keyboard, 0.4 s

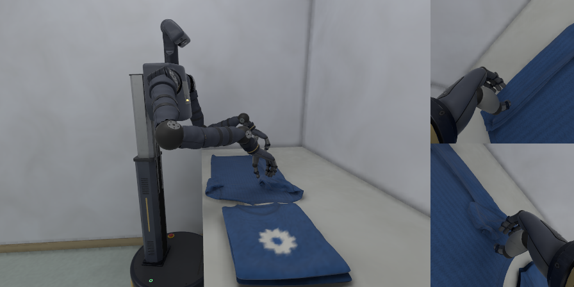R 205 365 940, 5 100 2, 92 -5 39, 32, tips 15 23 124, 21 70 126, 4 71 125, -13 71 122, -28 73 109. L 280 365 1352, 5 100 -1, -98 5 20, 32, tips 15 -23 124, 21 -70 125, 4 -70 125, -13 -71 122, -28 -73 109. Base. Camera 447, 0 23 97, 100 2 0

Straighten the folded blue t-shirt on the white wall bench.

R> d14 f3 w6 e4 x13 thumb 0 5 -1 index 0 -4 -1 middle 0 -2 -1 ring 0 -2 0 little 0 -2 0 L> d9 f1 s59 i1 e5 j2 x16 thumb 0 -6 0 index 0 7 0 middle 0 7 0 ring 0 7 -1 little 0 7 0
